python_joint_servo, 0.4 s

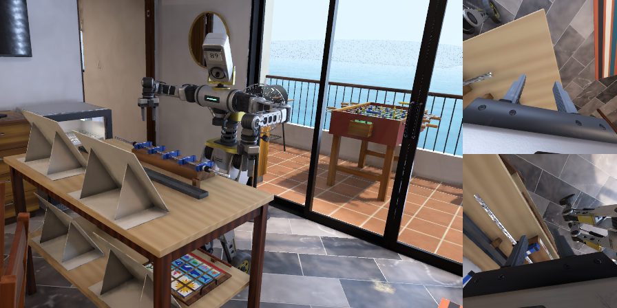R joints 73 86 -58 131 -81 103 151, 300 -329 189, 0 0 -100, -97 25 0, 50. L joints 91 72 -91 67 90 -90 -34, 448 538 128, 0 0 -100, 50 87 0, 55. Torso joints 430. Base. Camera 1553 1379 610, -73 -62 -29, -66 75 5
right.servo_j([1.276, 1.493, -1.010, 2.283, -1.407, 1.789, 2.630])
right.gripper.move(0.050)
left.servo_j([1.591, 1.248, -1.588, 1.177, 1.578, -1.578, -0.595])
left.gripper.move(0.055)
torso.move(0.430)
base.move(0.000, 0.000, 0.000)

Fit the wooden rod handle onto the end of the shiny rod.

right.servo_j([1.276, 1.498, -1.010, 2.285, -1.406, 1.787, 2.627])
left.servo_j([1.591, 1.248, -1.588, 1.178, 1.578, -1.579, -0.593])
base.move(-0.010, 0.000, -0.085)
